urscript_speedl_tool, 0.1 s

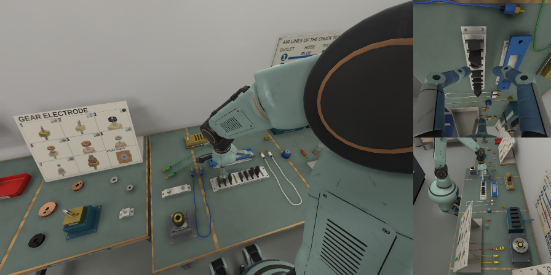R 85 541 356, 22 97 12, 25 -18 95, 102, tips 0 -32 146, 27 16 147, -98 57 127. Base. Camera 650, 0 72 69, 100 0 0

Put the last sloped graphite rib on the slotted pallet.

speedl(in_tool([0.018, -0.041, 0.139, 0.01, -0.01, -0.04]), a=5)
rq_move(72)
set_thumb([0.000, 0.000, 0.000])
set_index([0.000, 0.000, 0.000])
set_middle([0.000, 0.000, 0.000])
set_base([0.000, 0.000, 0.00])
